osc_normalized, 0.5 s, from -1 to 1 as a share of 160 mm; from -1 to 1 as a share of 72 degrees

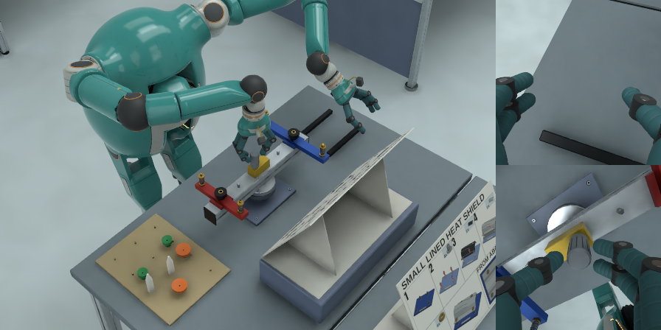R 479 9 194, 0 0 -100, -40 -91 0, 29, tips 0 -24 145, 12 23 146, -12 23 146. L 541 429 99, 70 26 -67, 35 -94 -1, 90, tips 0 54 146, 12 -53 147, -12 -53 146. Base. Camera 1474 -882 1560, -52 45 -73, 68 74 -3

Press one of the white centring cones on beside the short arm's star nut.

[0.033, -0.343, 0.149, 0.058, -0.168, 0.021, 0.47, 0.000, -0.014, 0.000, 0.000, 0.012, 0.000, 0.000, 0.012, 0.000, 0.000, 0.000, 0.000, 0.000, 0.000, 0.000, -0.43, 0.000, 0.000, 0.000, 0.000, 0.000, 0.000, 0.000, 0.000, 0.000, 0.000, 0.000, 0.000]
